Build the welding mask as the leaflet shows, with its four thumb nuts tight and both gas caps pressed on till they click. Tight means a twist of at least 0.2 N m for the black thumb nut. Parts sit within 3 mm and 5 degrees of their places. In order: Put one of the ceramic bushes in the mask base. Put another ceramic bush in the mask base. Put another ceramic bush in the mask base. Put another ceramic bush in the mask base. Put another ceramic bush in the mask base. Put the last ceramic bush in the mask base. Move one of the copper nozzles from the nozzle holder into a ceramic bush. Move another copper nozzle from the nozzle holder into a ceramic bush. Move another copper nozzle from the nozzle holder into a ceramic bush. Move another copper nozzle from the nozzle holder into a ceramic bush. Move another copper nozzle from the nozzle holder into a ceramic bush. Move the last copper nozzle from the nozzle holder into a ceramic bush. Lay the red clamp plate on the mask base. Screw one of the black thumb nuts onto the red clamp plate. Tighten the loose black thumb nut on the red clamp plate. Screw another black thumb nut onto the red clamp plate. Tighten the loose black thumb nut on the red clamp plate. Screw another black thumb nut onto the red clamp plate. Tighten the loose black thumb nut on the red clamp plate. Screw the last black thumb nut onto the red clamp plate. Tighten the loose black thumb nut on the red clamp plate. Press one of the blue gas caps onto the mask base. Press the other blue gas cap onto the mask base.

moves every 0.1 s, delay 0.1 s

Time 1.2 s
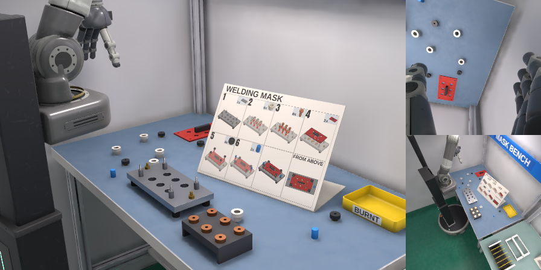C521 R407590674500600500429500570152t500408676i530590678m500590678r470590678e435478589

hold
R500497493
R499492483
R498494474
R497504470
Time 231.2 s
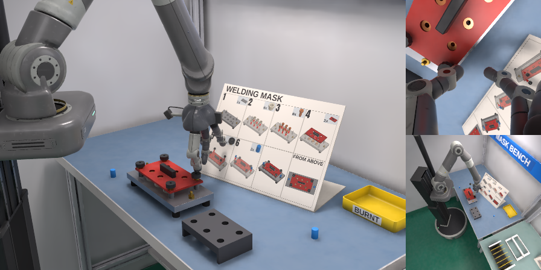C521 R493647576499600499532501595033t500472675i530621660m500528678r470625657e448491567

R498500478t500496501
R488500480t500494501
R481500488i500503497
R477501497t500493502
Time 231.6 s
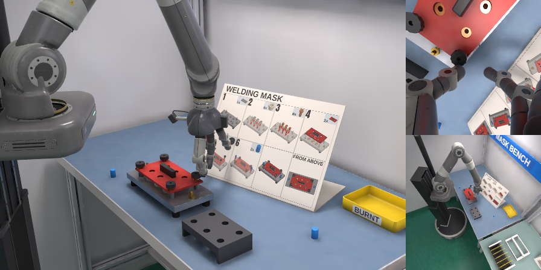C521 R495647568500600500531500595031t500474675i530620661m500528678r470625657e451489562

R478501507i500503497
R483502516t500496501i500503497
R492502520i500506494e492502515
R503501521t500501500
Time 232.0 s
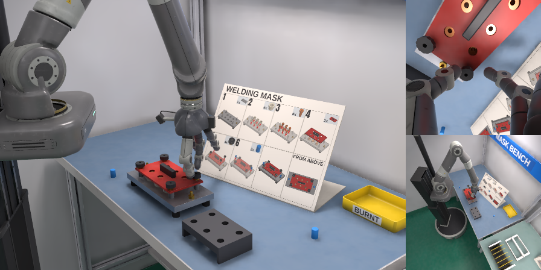C521 R486647570500600500532500595039t500466677i530618663m500528678r470625657e447488563

R513500517t500503500
R522500509t500504499
R527500499t500505499
R529501486t500504499
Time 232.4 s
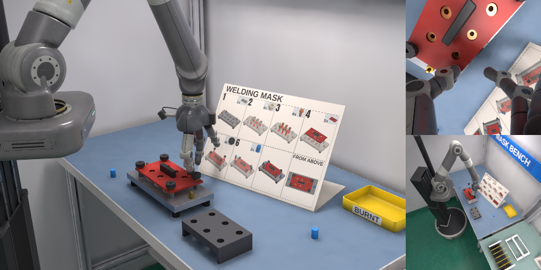C521 R488647577498600499533501594039t500466677i530619662m500528678r470625657e446490568

R516502478
R502500476t500498501
R491500479t500496502
R483500485t500495502
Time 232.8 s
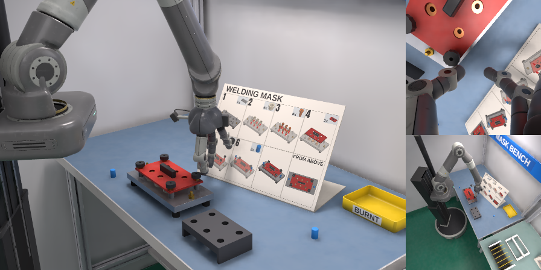C521 R496648571500600500532500595031t500474675i530619662m500528678r470625657e451491564

R478501494t500494502
R477502503t500494502
R481502512t500495501
R489502519
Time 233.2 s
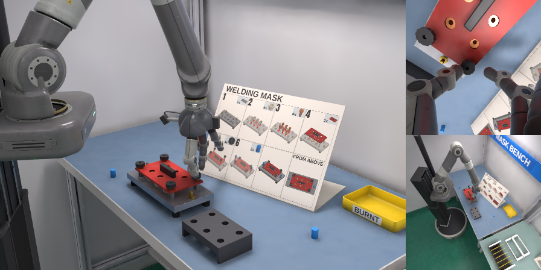C521 R489647567500600500531500595036t500469676i530619662m500528678r470625657e449488562

R500501521
R510500519t500502499
R519500512t500504499
R525501502t500506499e508507504
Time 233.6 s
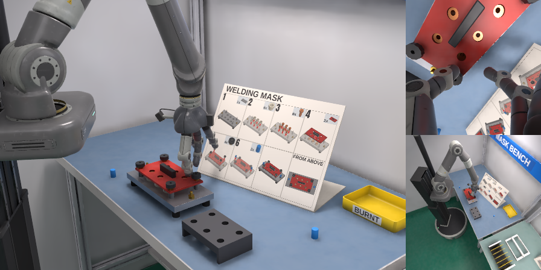C521 R486648575499600499532501595041t500464677i530619662m500528678r470625657e446489567

R528501490t500506499
R524501479
R508501477t500499501
R494500478t500496501
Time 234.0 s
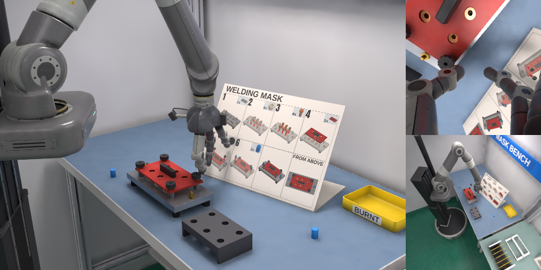C521 R496648574499600500532501595031t500474675i530619662m500528678r470625657e450491567

R485500483t500496501
R479501490t500494501
R480501497t500494502
Rt500495502
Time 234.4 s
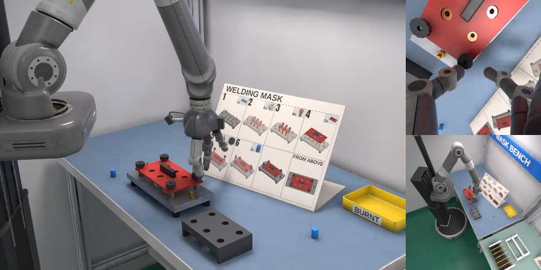C521 R492648567500600500531500595033t500472675i530619662m500528678r470625657e450489562

hold
hold
hold
R493500507
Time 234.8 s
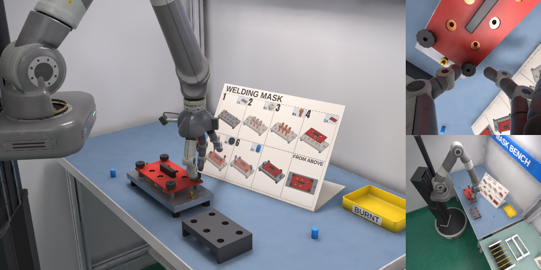C521 R489648567500600500532500595037t500468677i530619662m500528678r470625657e449488562

R488500514
R493500520t500502499
R502501522
R513501516t500504498
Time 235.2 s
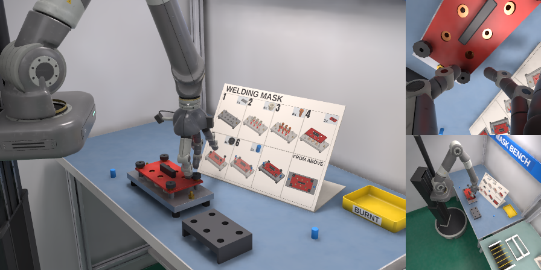C521 R485648572500600500532500595039t500466677i530619662m500528678r470625657e447488565

R521500509t500505499
R526500499t500505499
R528500487
R514501479
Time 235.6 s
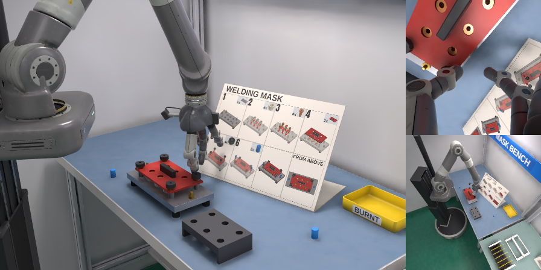C521 R492648577500600499533501595034t500471675i530619662m500528678r470625657e448491568

R502500477t500497501
R490501480
R482501485t500494502e495494494
R477501495t500493502
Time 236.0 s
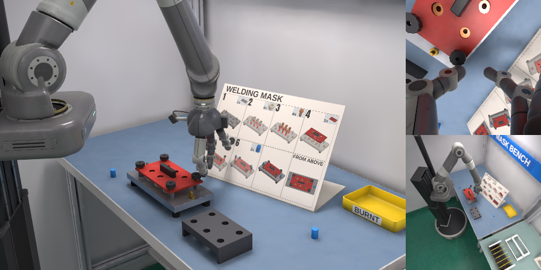C521 R495648569500600500531500595030t500475674i530619662m500528678r470625657e451490562

R477501506t500493502
R482502515t500494502
R491502519
R502501520
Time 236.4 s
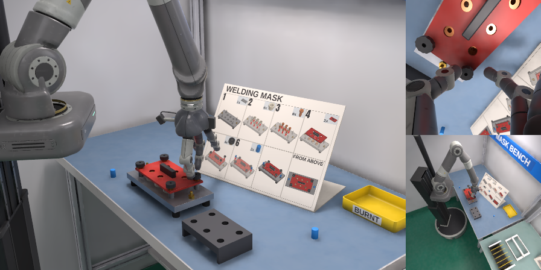C521 R486648569500600500531500595038t500467677i530619662m500528678r470625657e447488564

R512500518t500502499
R521500510t500505499
R527501500t500506499
R529501486t500506499
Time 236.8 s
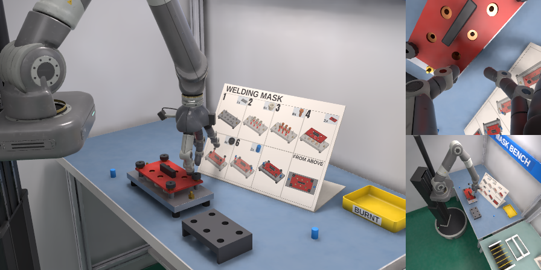C521 R487648577498600499533501594040t500464677i530619662m500528678r470625657e446490568

R521502476t500501500
R502501476i500503497
R489500479
R482500487t500495501i500503497
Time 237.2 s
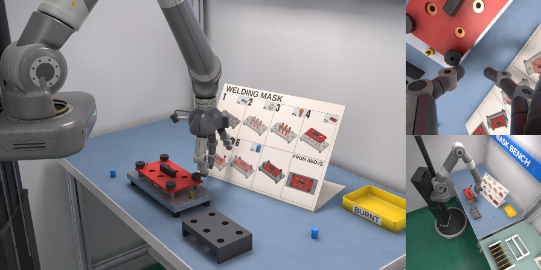C521 R496648570500600500532500595031t500474675i530619662m500528678r470625657e451491564

R478502493i500503497
R482504494t500494501
R490506494t500495502i500505496
R497505495
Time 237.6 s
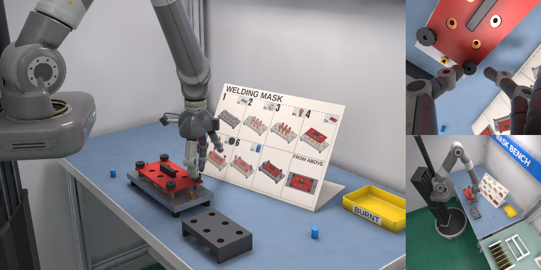C521 R489648566500600500531500595035t500470675i530616665m500528678r470625657e450489561

Rt500500501
Rt500502499i500505496
Rt500502499i500504496
R500500499500497500500
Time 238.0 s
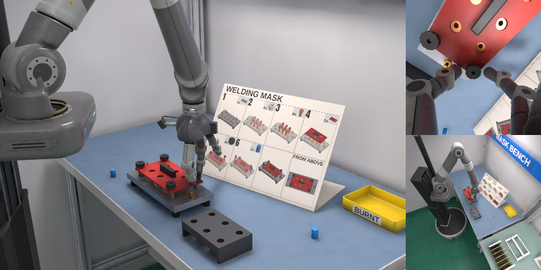C521 R488650565500600500532500595037t500468677i530621660m500528678r470625657e451489560

R500500499500481500500i500504496
R500500500500464500500
R500500500500456500500e504499489
R500500500500458500500
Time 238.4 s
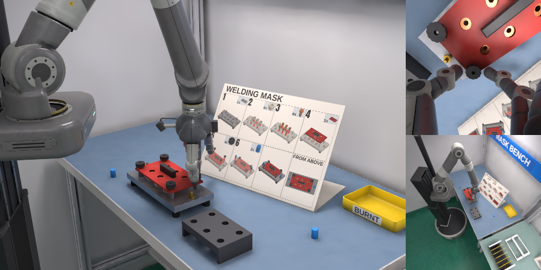C521 R488650565500600500503500600035t500469676i530621660m500528678r470625657e452489557

R500500500500474500500
hold
R500500500i500505496
hold
